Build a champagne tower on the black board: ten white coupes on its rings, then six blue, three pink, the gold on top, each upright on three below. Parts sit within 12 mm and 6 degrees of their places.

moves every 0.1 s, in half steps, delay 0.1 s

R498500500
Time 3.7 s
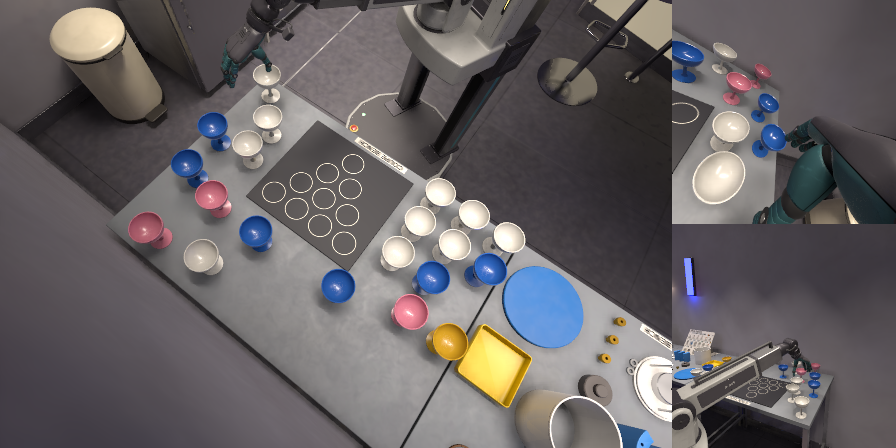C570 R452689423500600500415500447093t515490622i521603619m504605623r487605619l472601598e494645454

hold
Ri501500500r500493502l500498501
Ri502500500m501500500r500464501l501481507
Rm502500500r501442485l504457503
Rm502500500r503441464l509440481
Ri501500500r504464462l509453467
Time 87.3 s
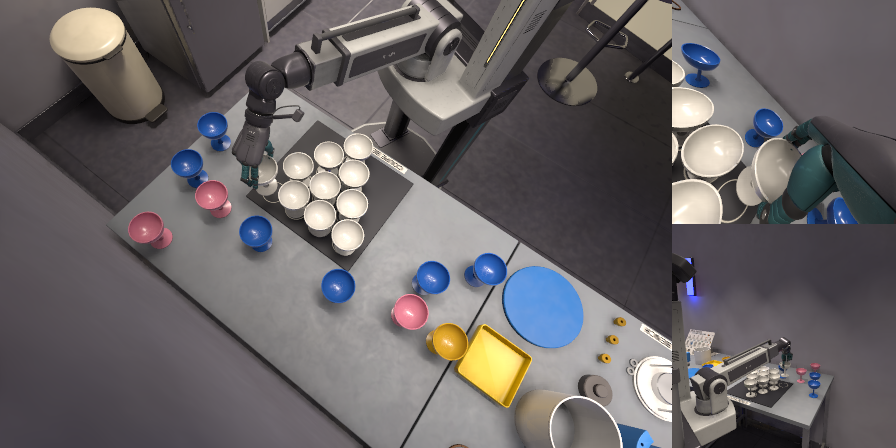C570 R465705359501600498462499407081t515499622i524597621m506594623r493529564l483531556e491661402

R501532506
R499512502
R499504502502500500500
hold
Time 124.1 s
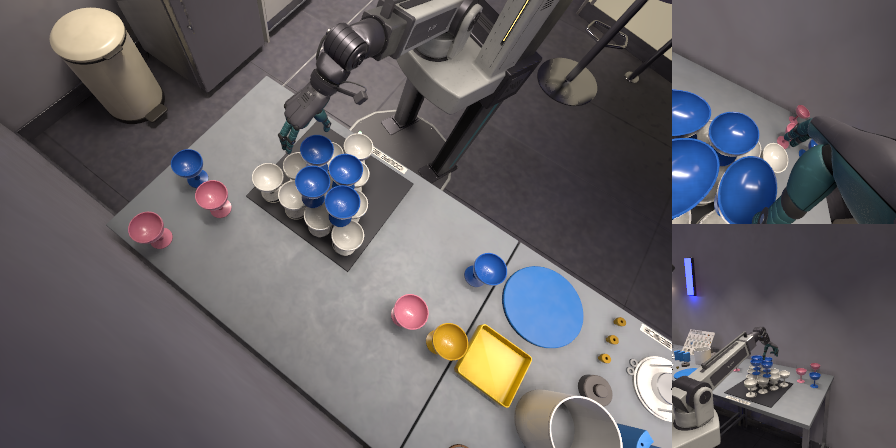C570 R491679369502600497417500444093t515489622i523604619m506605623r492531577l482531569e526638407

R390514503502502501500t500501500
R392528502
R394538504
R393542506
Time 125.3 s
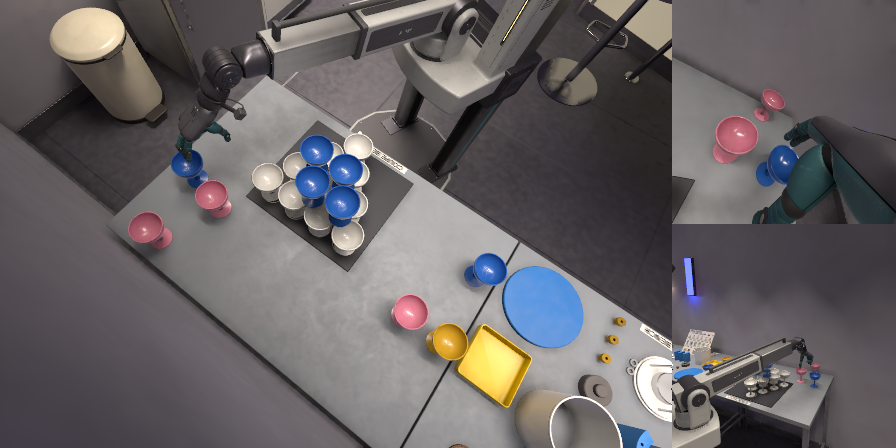C570 R422702371501600499417500444093t515490622i523604619m506605623r492532578l482532570e461657404

R422550501
R443542501500500502500
R469528499
R487516499
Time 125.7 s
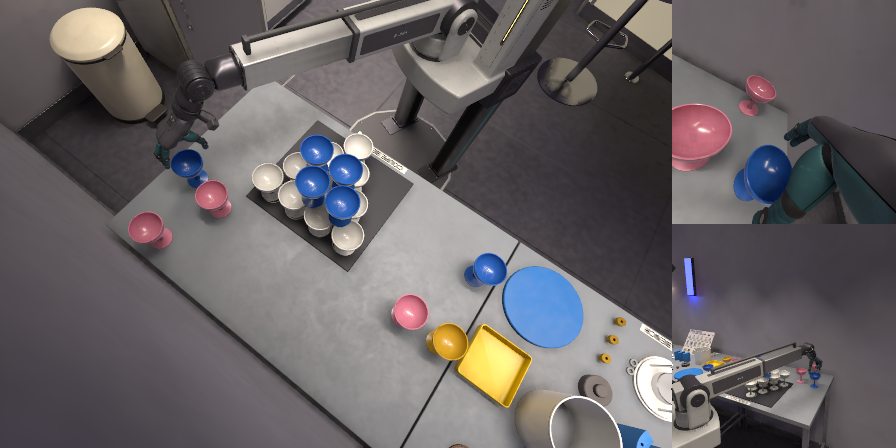C570 R407712371501600500417500444093t515490622i523604619m506605623r492532578l482532570e449664403

R496506499
hold
hold
hold
hold
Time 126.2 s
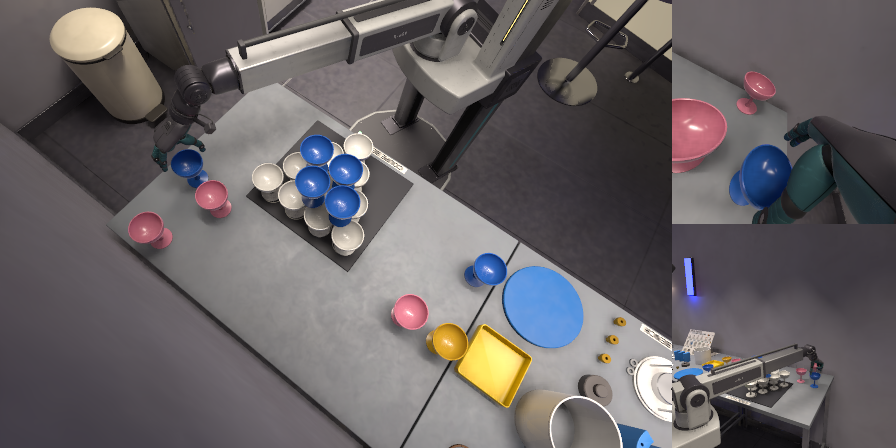C570 R406713371500600500417500444093t515490622i523604619m506605623r492532578l482532570e449665402

hold
R502500501
hold
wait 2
R500512498
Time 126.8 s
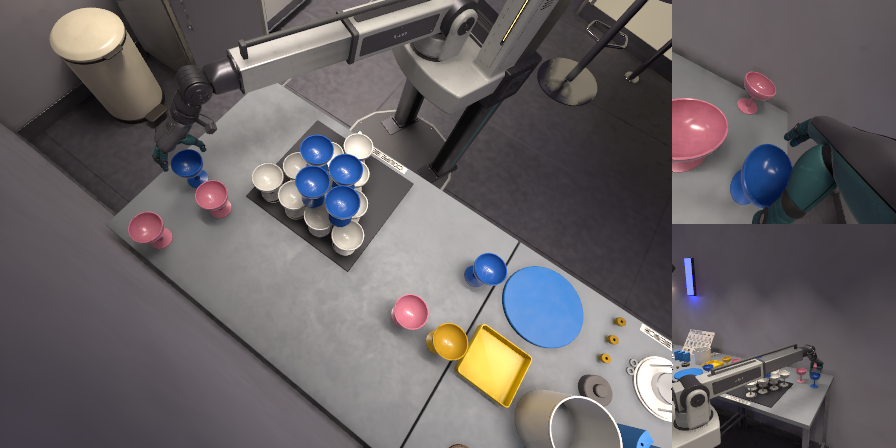C570 R407713371500600500417500444093t515490622i523604619m506605623r492532578l482532570e449665402

R501524496t500502500i500498501m500498500
R503530497t500504501l501500500
R502528500t500508502i500497502m500496501r500499496l501500497
R500518500t499502500i500499501m500497500r500499500l500501500
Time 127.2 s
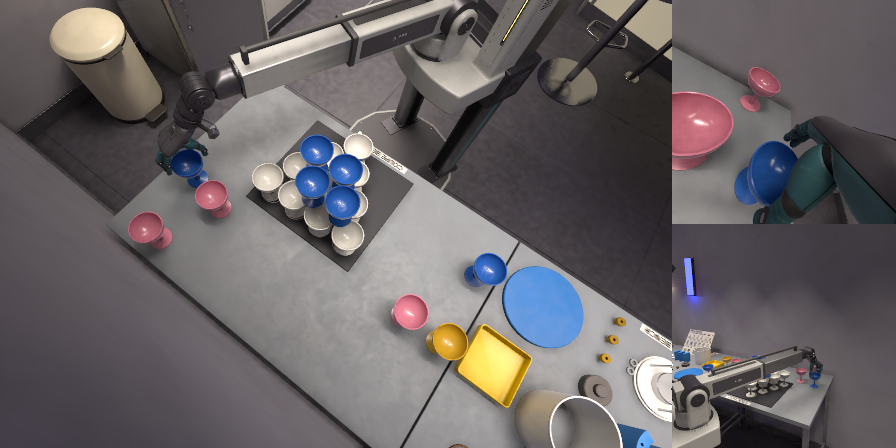C570 R407719370500600500417500444093t516494623i523602620m506603623r492532577l482532570e450670402

R498510500t499504499i500496501m500495500
R499504502t500505499i500494502m500493500
Rt500509499i500491502m500491499
Rt500499500i500503499m500496500
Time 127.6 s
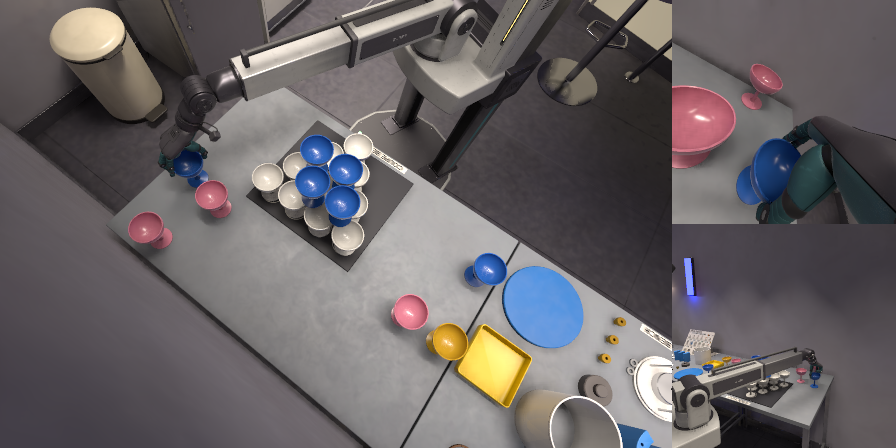C570 R407720371500600500417500444082t515499622i524597621m506596623r492531578l481533570e450671402

Rt500502501i500501500m500501500
Rt500507501i500498501m500498501r500500498l501499499
R500492500t500512500i500496501m500496500r500499496l502499496
R500482500t500510500i500496501m500495500r500499496
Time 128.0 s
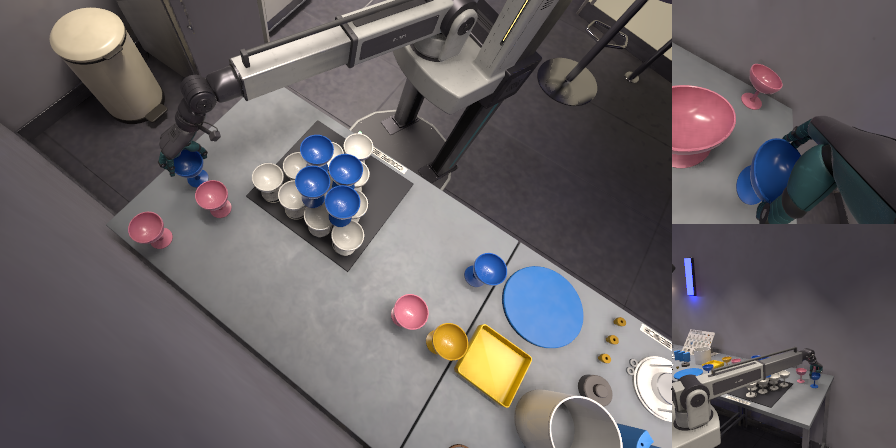C570 R407720370500600500417500444082t515500622i524598621m506596623r492531576l482532569e450670402

R504464501500496500500r500499496l502499496
R511446502500490500500r500499496l501499496
R526428504500484500500r500499496l501499496
R543420509500480498500r500499496l501500496
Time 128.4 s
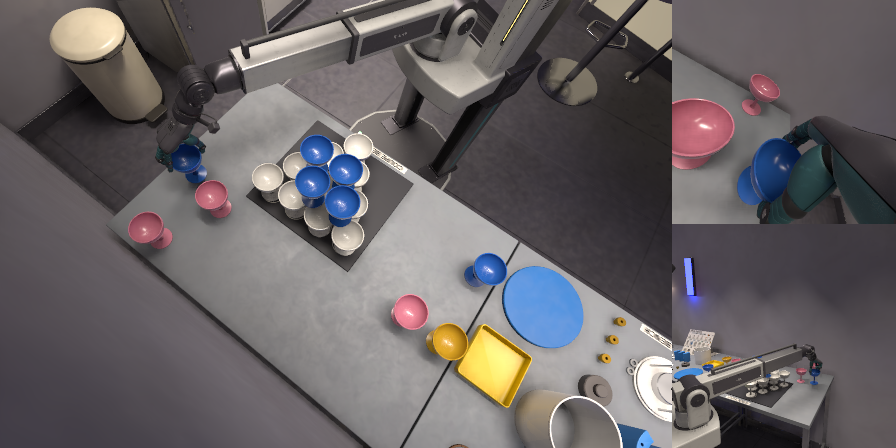C570 R410709371500600500421500439082t515500622i524598621m506596623r492529572l483531563e452661403

R560424513498480499500r500499496l501500496
R573432514498480499500r500499496
R582442508500480498500r500499496l500500497
R588450500500480498500
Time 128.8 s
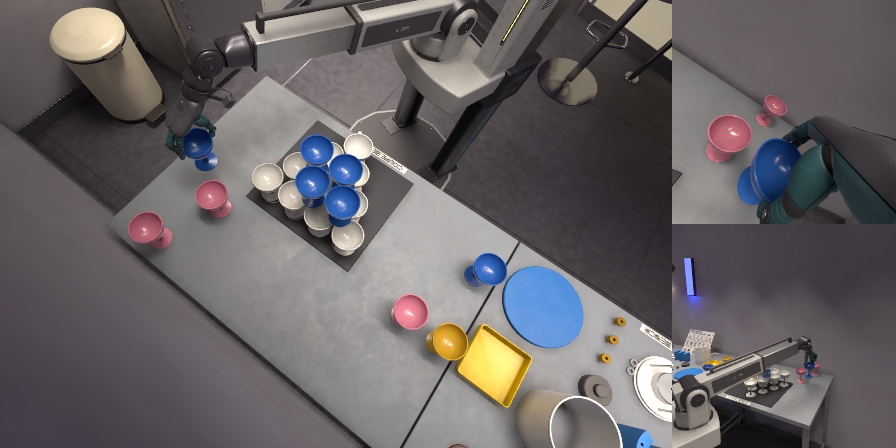C570 R425694373500600499431499428082t515500622i524598621m506596623r492528567l484531558e463649409

R593456495500480498500r500500497
R597464494500480498500
R598472488500478498500
R598476481500478498500
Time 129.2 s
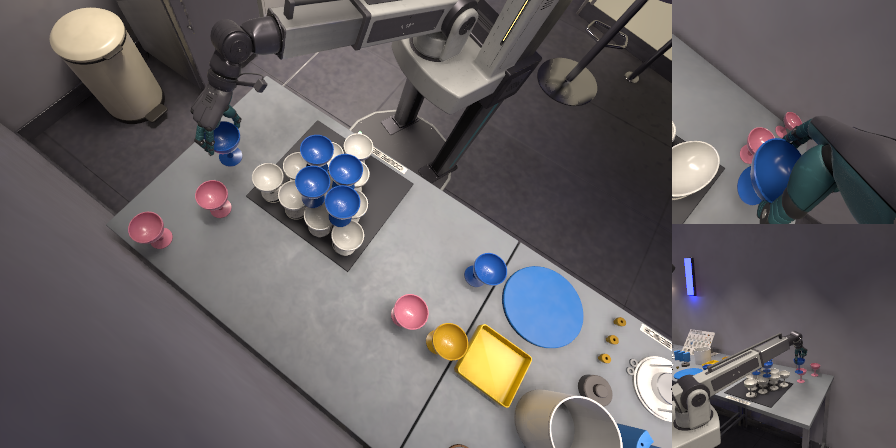C570 R446686371500600499443499418082t515500622i524598621m506596623r492528565l483531557e479642410

R599480475499480496500r499501498
R598484471499480496500
R596488463500480498500
R589494459500480498500
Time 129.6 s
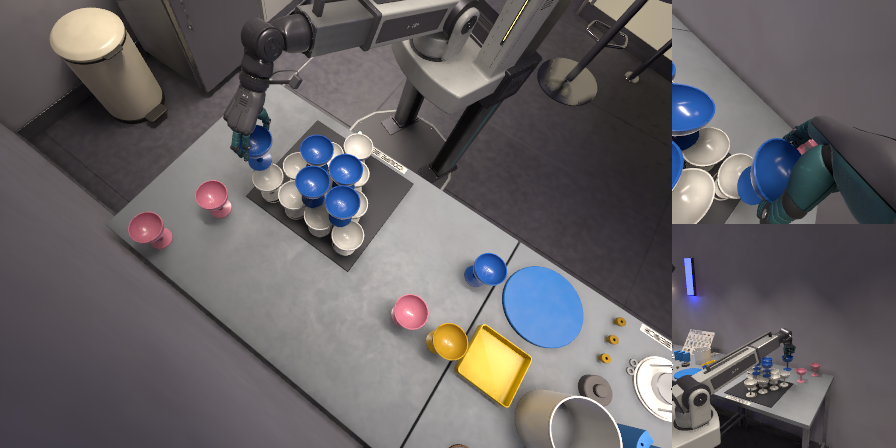C570 R464683366501600498454499411082t515500622i524598621m506596623r492528565l483531557e490640409

R573506463500484498500
R552516469500488498500
R527518484
R507512494500498498500
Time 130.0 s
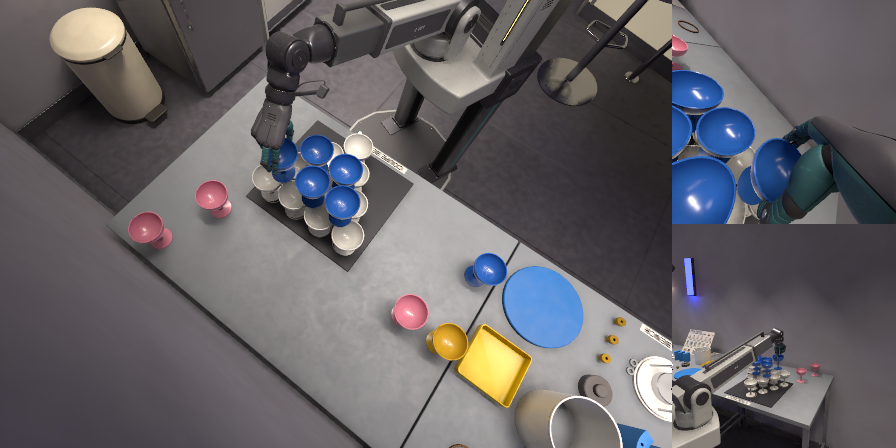C570 R479685359501600499463499407082t515500622i524598621m506596623r492529565l483531557e503642403

R500506500
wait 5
R496500501
hold
hold
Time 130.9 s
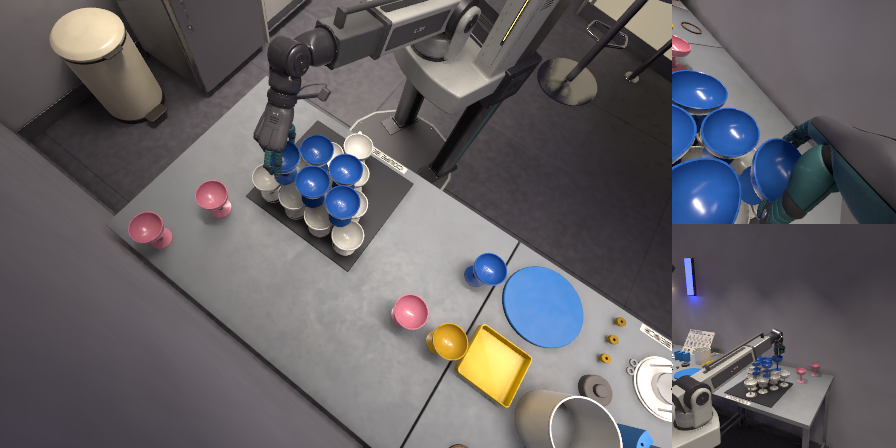C570 R479686358502600499464499407082t515500622i524598621m506596623r492529565l483531557e503642403

hold
R497510505
R497522507
R497532507
R499534504t501506501i499497501m500496501
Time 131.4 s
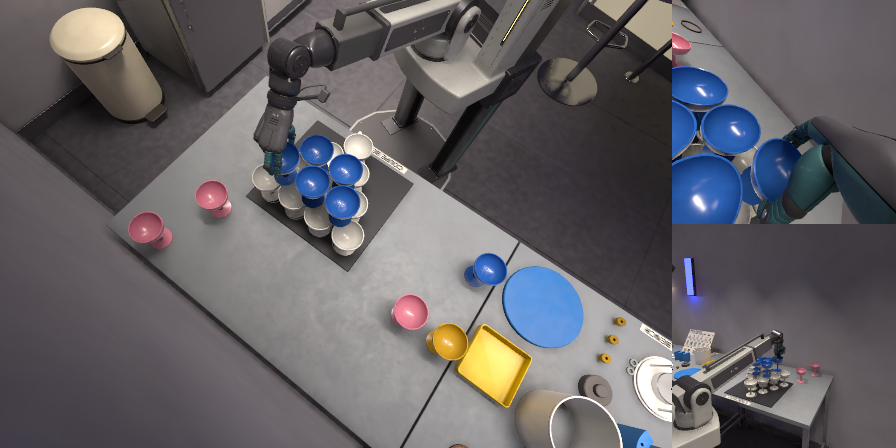C570 R479689359502600498464499407082t515500622i524598621m506596623r492529565l483531557e503646404

R499526502t500502500i500499500m500499500r500500499
R498512500t500499500i500501500m500501500r500500499
R498504500r499500500
Ri500501500m500501500r499500500
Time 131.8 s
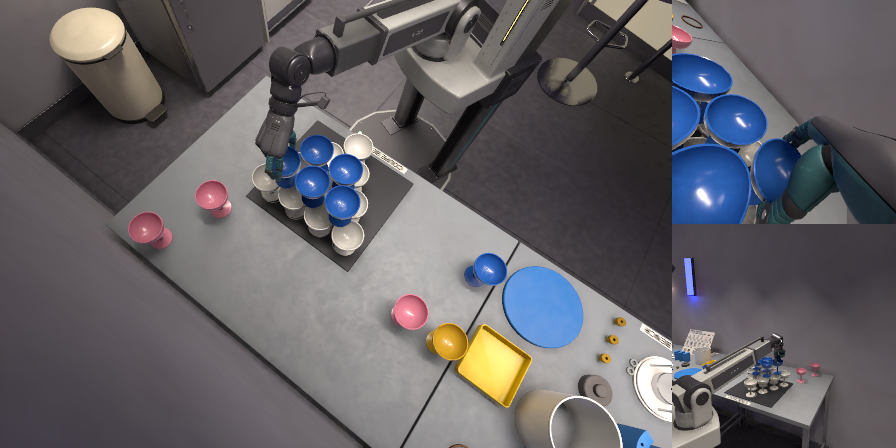C570 R479693359502600498464499407085t515498622i524599621m506597623r492528565l483531557e503649404

Rt500499500i500501500m500501500r500500499
Rt500497500i500502499m500503500r500500499
Rt500496500m500505500
Rt500495500i500502499r500500503l500500502
R499498502m500503500r500501506l500500508
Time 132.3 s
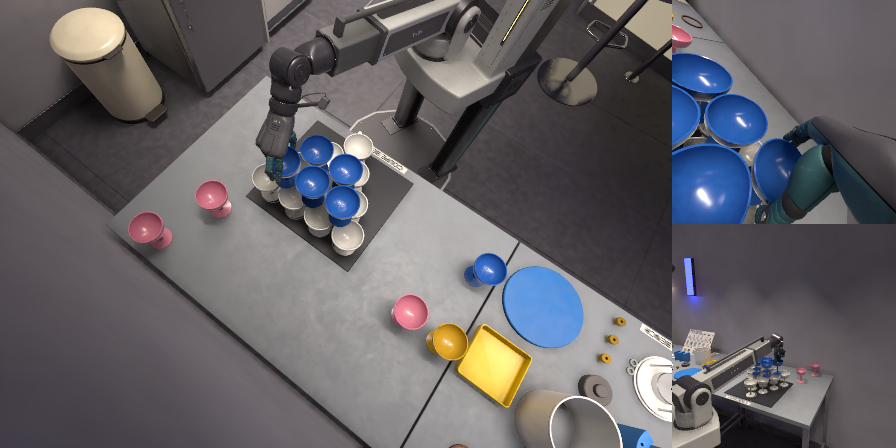C570 R479693359502600498464499407093t515494622i524602620m506602623r492528566l483531557e503649404

R499488502l500500506
R500476500t500498500i500501500m500502500l500500506
R509456496t500498500m500502500r500501503l500501507
R524442488i500501500r500501503
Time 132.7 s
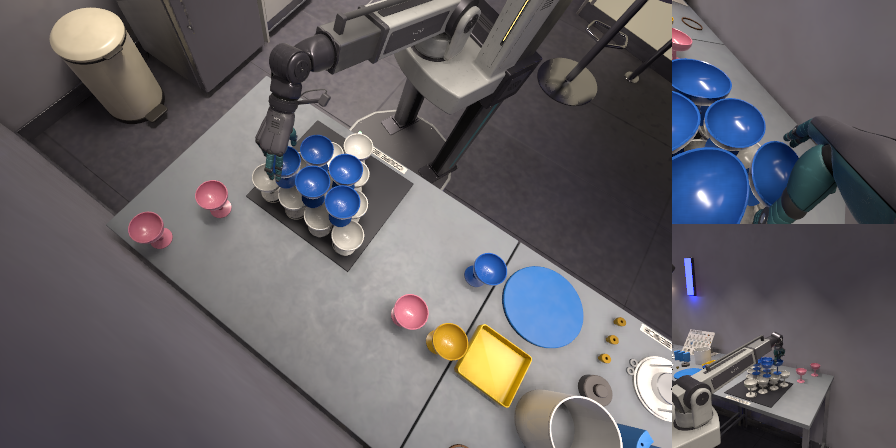C570 R480688359502600498464499407093t515491622i524603619m506604623r492530573l482530565e504645404

R552438476r499501503l500502505
R578444464r499501503l500501502
R595462458l500501502
R601482456l500501502
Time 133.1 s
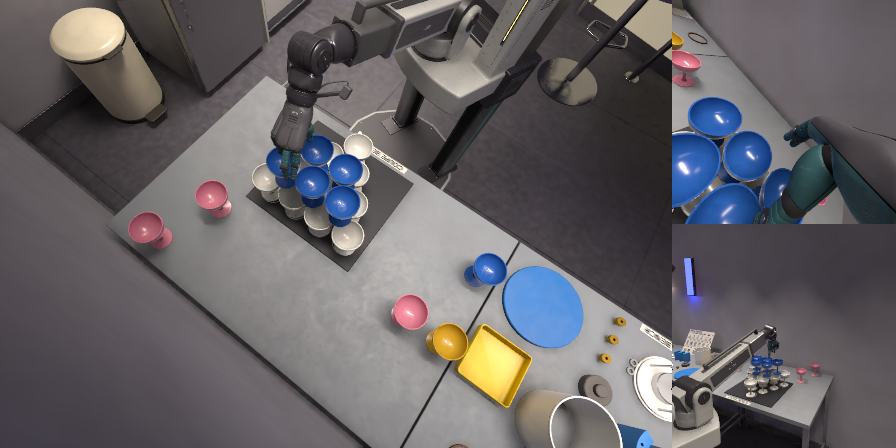C570 R496677352501600499463499407093t515490622i524603619m506605623r491531577l482532569e517635398

R602500454
R600508454500498500500
R601514456
R601520458
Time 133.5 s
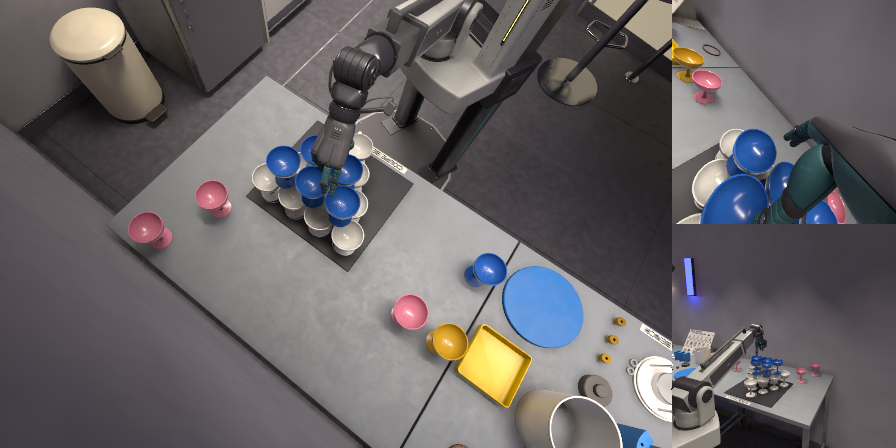C570 R518678342501600499464499407093t515490622i524603619m506605623r491531578l481532570e536637391

R599522459
R597524457
R597528457
R599532457
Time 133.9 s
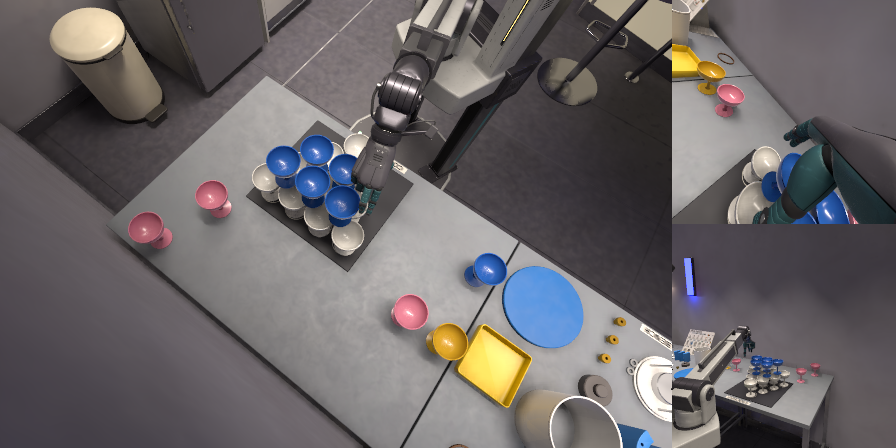C570 R540683333501600499464499407093t515490622i524603619m506605623r491531578l481532570e554641383

R596532455
R594532456
R594532456500500500500
R597534457
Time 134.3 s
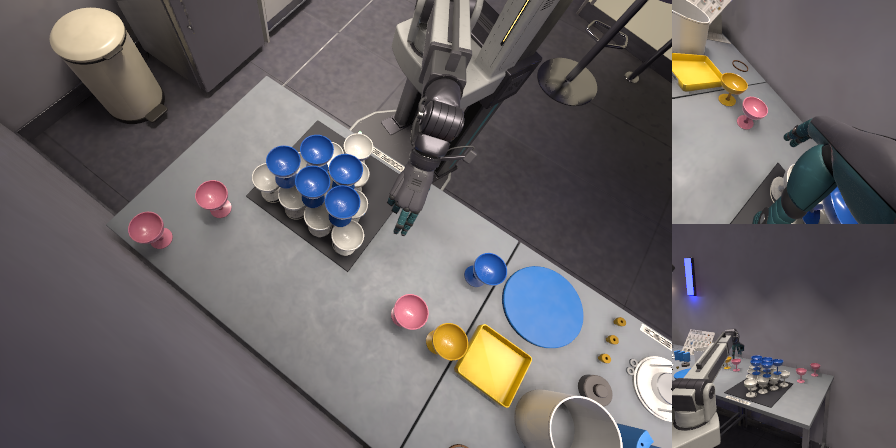C570 R561691323501600499464499407093t515490622i524603619m506605623r491531578l481532570e572647375

R599532459
R599532459
R597532459
R595534460
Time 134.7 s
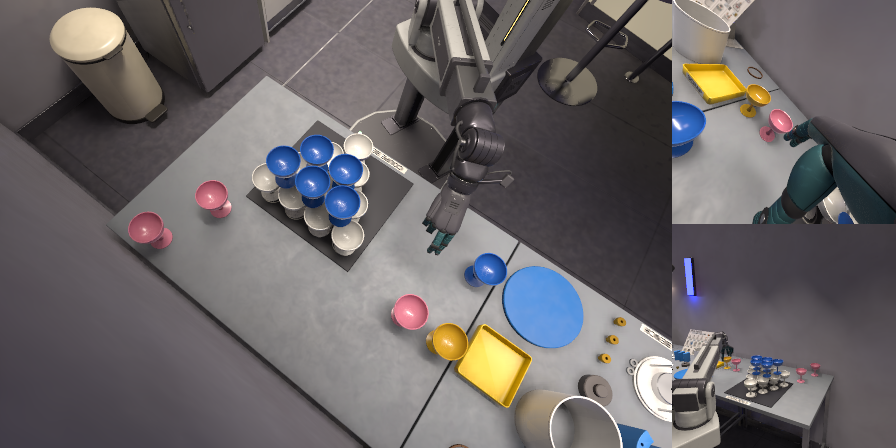C570 R581697315500600499464499407093t515490622i524603619m506605623r491531578l481532570e585651369

R595534458
R594536456502498500500
R594536456
R591536458
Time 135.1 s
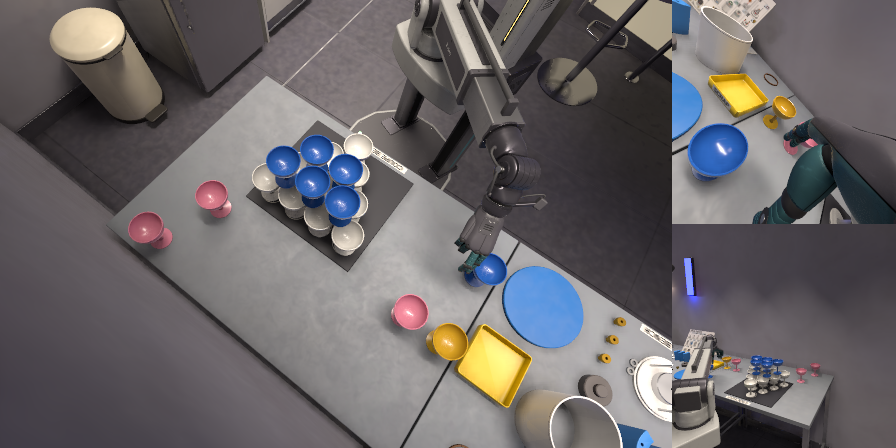C570 R604706305500600501464500407093t515490622i524603619m506605623r491531578l481532570e607659357

R574532466
R556528475
R532520487
R513512495
